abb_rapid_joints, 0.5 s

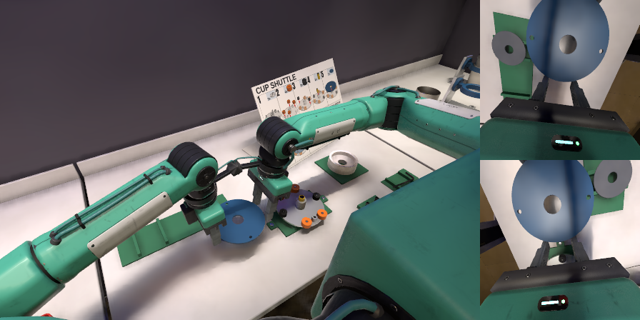R joints 75 20 -86 114 -102 88 1, 438 29 948, -2 13 -99, 100 4 -2, 45. L joints 65 50 -73 128 78 -93 -12, 434 173 950, -1 -9 -100, -100 -4 2, 44. Torso joints 664. Base. Camera 78 286 1471, 68 -36 -64, -47 -88 0
T_ROB_R: MoveAbsJ [75.4,19.9,-85.6,114.4,-102.2,87.5,1.4], vmax, fine, tool0;
T_ROB_R: g_MoveTo 44.6;
T_ROB_L: MoveAbsJ [65.1,49.6,-73.0,128.4,77.9,-92.8,-12.1], vmax, fine, tool0;
T_ROB_L: g_MoveTo 44.4;
Set_torso [663.7];
Set_base [0.0,0.0,0.0];

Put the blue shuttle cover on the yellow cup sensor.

T_ROB_R: MoveAbsJ [75.0,20.4,-85.1,114.9,-102.4,86.2,1.3], vmax, fine, tool0;
T_ROB_R: g_MoveTo 44.2;
T_ROB_L: MoveAbsJ [65.0,48.4,-72.8,128.4,77.8,-92.1,-11.1], vmax, fine, tool0;
T_ROB_L: g_MoveTo 44.2;
Set_base [0.0,-31.4,0.1];
